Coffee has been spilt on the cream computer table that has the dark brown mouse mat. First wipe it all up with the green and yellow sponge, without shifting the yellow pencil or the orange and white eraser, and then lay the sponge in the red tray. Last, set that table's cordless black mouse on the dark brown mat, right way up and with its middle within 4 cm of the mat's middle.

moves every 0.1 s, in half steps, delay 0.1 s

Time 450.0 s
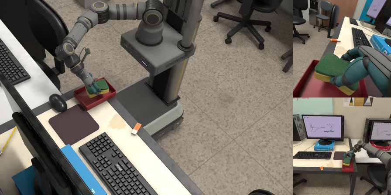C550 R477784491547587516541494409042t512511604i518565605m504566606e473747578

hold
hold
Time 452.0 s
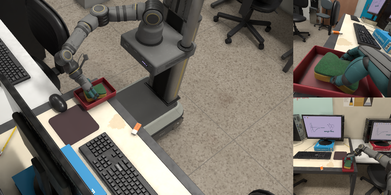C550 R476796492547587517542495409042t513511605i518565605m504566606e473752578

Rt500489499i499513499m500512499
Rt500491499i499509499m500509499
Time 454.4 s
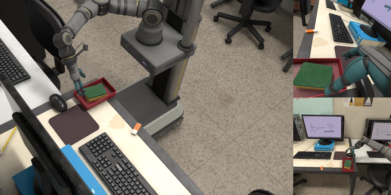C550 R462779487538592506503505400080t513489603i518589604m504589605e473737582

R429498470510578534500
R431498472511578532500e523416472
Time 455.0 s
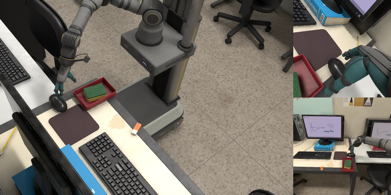C550 R447779481517598499448508415080t513489603i518589604m504589605e477720577

R451494477507554525500
R467494486504536517500
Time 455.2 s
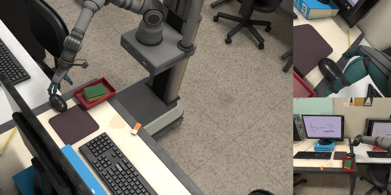C550 R440779478508600499429505430080t513489603i518589604m504589605e480716571

hold
hold
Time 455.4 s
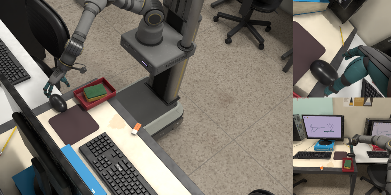C550 R437779477502600500421502439080t513489603i518589604m504589605e481714567

hold
hold
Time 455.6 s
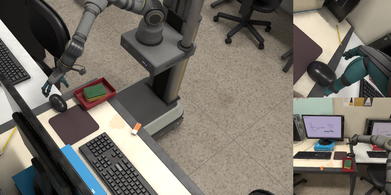C550 R436779476501600500419500441080t513489603i518589604m504589605e482714566

hold
R500520500
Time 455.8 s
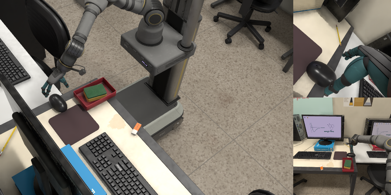C550 R436779476500600500419500442080t513489603i518589604m504589605e482714566

R499542499500498500500
R499570499
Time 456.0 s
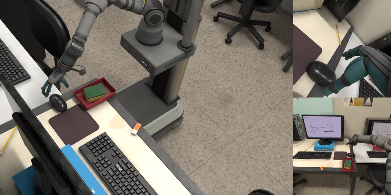C550 R436779476500600500419500442080t513489603i518589604m504589605e482714566

R499586499500496500500
R500586497
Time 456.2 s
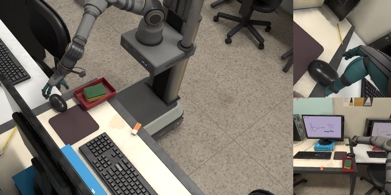C550 R436782476500600500419500441080t513489603i518589604m504589605e481715565

R500580497e490538488
R500566500
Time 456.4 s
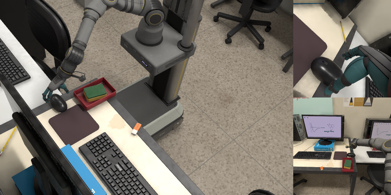C550 R436790476500600500420500441080t513489603i518589604m504589605e481718564

R500554500
R500536500
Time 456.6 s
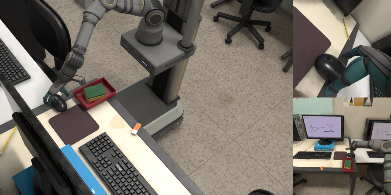C550 R436796476500600500420500440080t513489603i518589604m504589605e480721563

hold
hold
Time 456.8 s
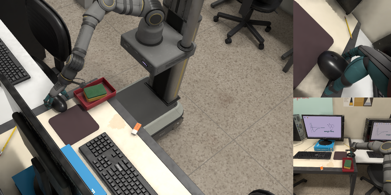C550 R436799476500600500420500440080t513489603i518589604m504589605e479722562

hold
R500500503
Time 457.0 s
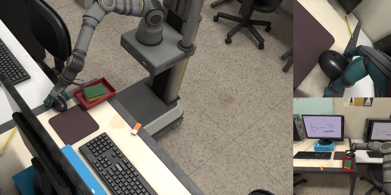C550 R436800476500600500420500440080t513489603i518589604m504589605e479723562

hold
hold
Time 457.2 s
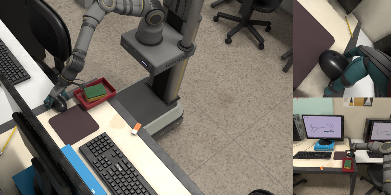C550 R436800476500600500420500440080t513489603i518589604m504589605e479723562

Rt500507501i500497501m500497500
Rt500510501i500495501m500495500
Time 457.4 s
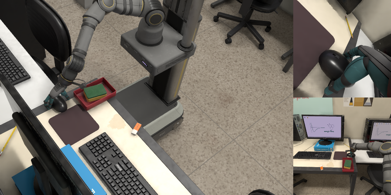C550 R436800476500600500420500440080t513489603i518589604m504590605e479723562

hold
Rt500506500i500494500m500495500
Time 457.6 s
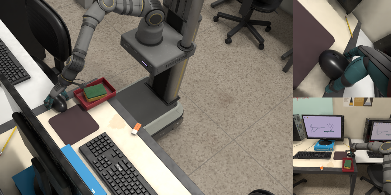C550 R436800476500600500420500440079t513495604i518586605m504588605e479723562

Rt500506500i500495500m500495500
Rt500507500i500495500m500495500
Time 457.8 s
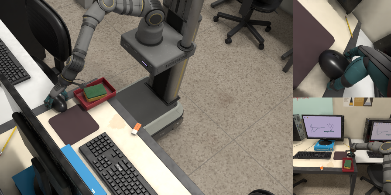C550 R436800476500600500420500440072t513499604i518583605m504585605e479723562

Rt500507500i500495500m500495500
Rt500507500i500495500m500495500
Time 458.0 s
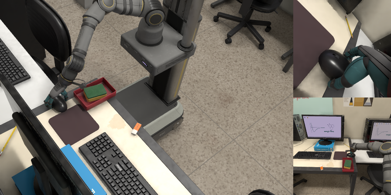C550 R436800476500600500420500440067t513502604i518580605m504583605e479723562

Rt500507500i500495500m500495500
Rt500502500i500500501m500494500
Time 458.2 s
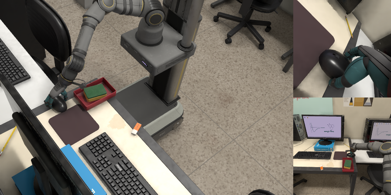C550 R436800476500600500420500440060t513506604i518577605m504580605e479723562

hold
Rt500507500i500495500m500498500
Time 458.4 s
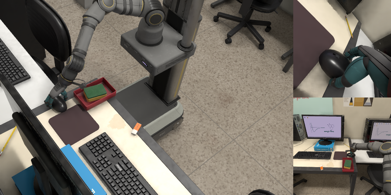C550 R436800476500600500420500440059t512506604i518578605m504579605e479723562

Rt501518499i500487500m500495500
Rt502528496i500482499m500492500
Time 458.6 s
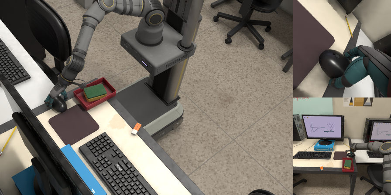C550 R436800476500600500420500440059t513506604i518578606m504578605e479723562

Rt502530495i499481499m500490500
hold
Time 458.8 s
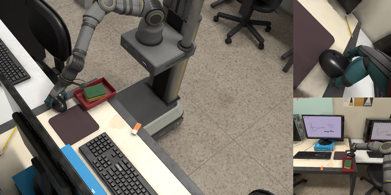C550 R436800476500600500420500440057t512507604i518576606m504578605e479723562

hold
R511480488
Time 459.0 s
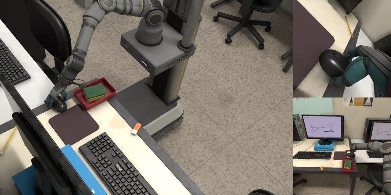C550 R436800476500600500420500440056t512508605i518576606m504578605e479723562

R523464472i500480499m500490499
R549460444
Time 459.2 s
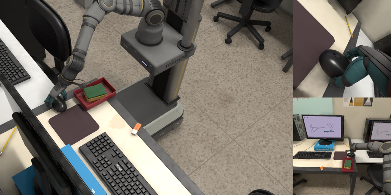C550 R436800476500600500420500440056t512508605i518576606m504578605e479723562

R570470418e526502442
R586484400e534514425
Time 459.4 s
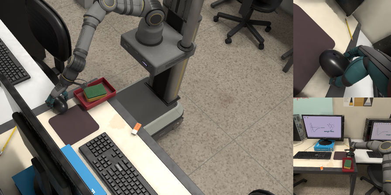C550 R437798474500600500420500440056t512508605i518576606m504578605e480721560

R593492393e539524416
R584496406e538526423
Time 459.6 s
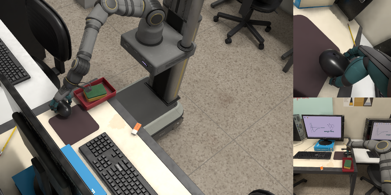C550 R444795465501600500420500440056t512508605i518576606m504577605e483722555

R570498423
R545498451
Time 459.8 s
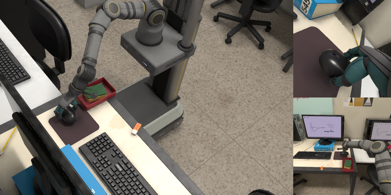C550 R451795457501600500420501440056t512508605i518576606m504577605e486724549

R524498474
hold
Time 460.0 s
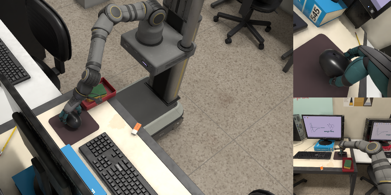C550 R456795452501600500420501440056t512508605i518576606m504577605e488726545

hold
hold
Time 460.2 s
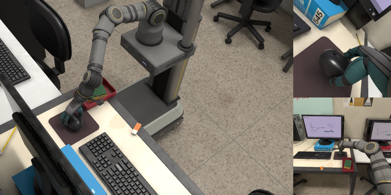C550 R457795451500600500420500440056t512508605i518576606m504577605e489726543

hold
R500508500
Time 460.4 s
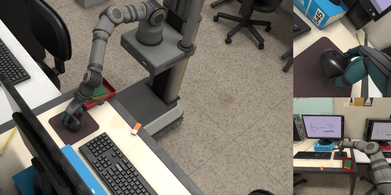C550 R457795451500600500420500440056t512508605i518576606m504577605e489726543

R500518500
R500526500
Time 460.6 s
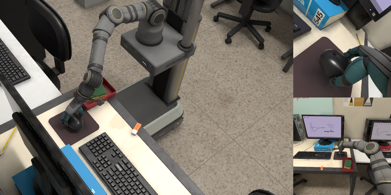C550 R457795451500600500420500440056t512508605i518576606m504577605e489726543

R500526503
R500518503
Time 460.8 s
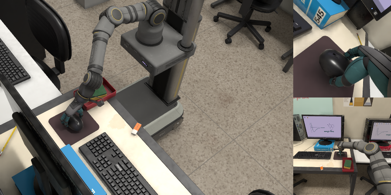C550 R457797451500600500420500440056t512508605i518576606m504577605e489727543

hold
hold
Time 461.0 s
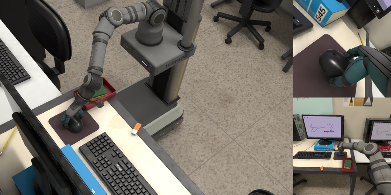C550 R457799451500600500420500440056t512508605i518576606m504577605e489728543

hold
Rt502522497i499485500m500493500
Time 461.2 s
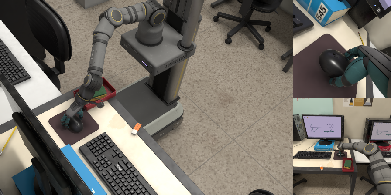C550 R457800451500600500420500440056t512508605i518576606m504577605e489728543

R499494501t501508500i500495500m500497500
R499472501t500499500i500501500m500501500
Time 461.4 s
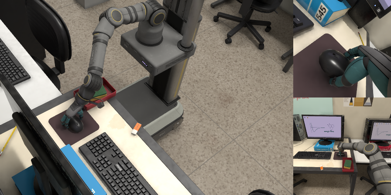C550 R457800451500600500420500440056t512508605i518576606m504577605e489728543

R499446501t500499500i500501500
R503412508t500499500i500502500m500502500
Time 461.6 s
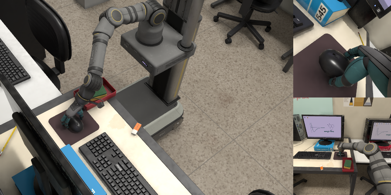C550 R457799451500600500420500440058t513506605i518577605m504578605e489727543

R511388518t500498500i500502500m500503500e498442531
R520374535t500494500i500506500m500506500
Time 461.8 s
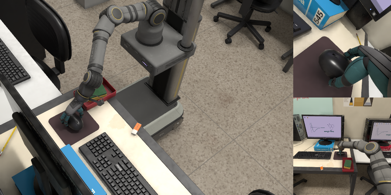C550 R457794451500600500420500440061t513505605i518578606m504579605e489725544

R527374547t500487499i500508499m500510500
R529392551t500485498i500508499
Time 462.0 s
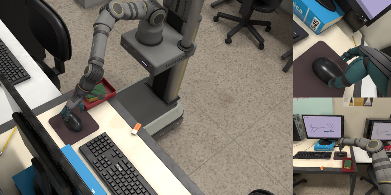C550 R458785453500600499420500440065t513503605i518581606m504582605e489720547

R526412546
R518444533t500495499
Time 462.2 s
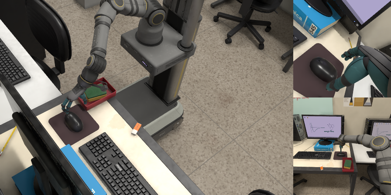C550 R460777455500600499420500440076t513497605i518585605m504587605e489713551

hold
hold
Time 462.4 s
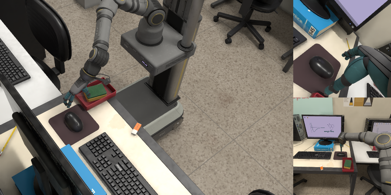C550 R462770460500600499420500440080t512489603i518589604m504590605e490709555

hold
hold
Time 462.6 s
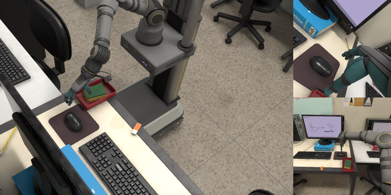C550 R463769460500600500420500440080t512489603i518589604m504590605e490708556

hold
hold
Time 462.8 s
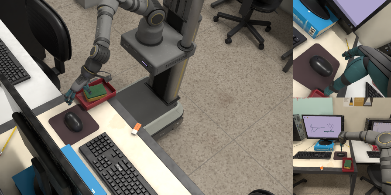C550 R463769461500600500420500440080t512489603i518589604m504590605e490708556

hold
hold
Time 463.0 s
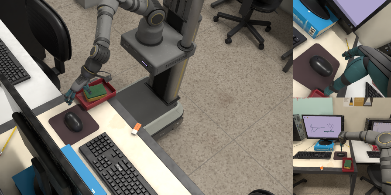C550 R463769461500600500420500440080t512489603i518589604m504590605e490708556

hold
hold
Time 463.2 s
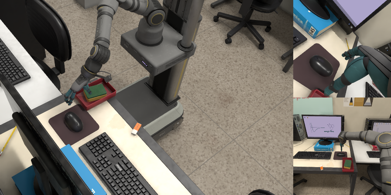C550 R463769461500600500420500440080t512489603i518589604m504590605e490708556

hold
hold
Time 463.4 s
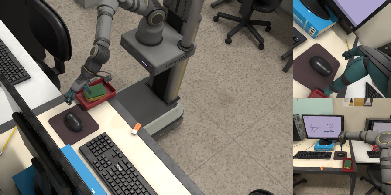C550 R463769461500600500420500440080t512489603i518589604m504590605e490708556

hold
hold
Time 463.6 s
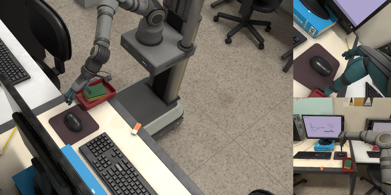C550 R463769461500600500420500440080t512489603i518589604m504590605e490708556

hold
hold
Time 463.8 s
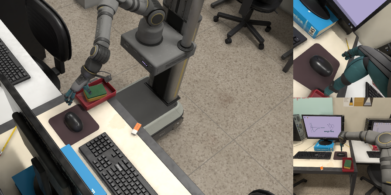C550 R463769461500600500420500440080t512489603i518589604m504590605e490708556

hold
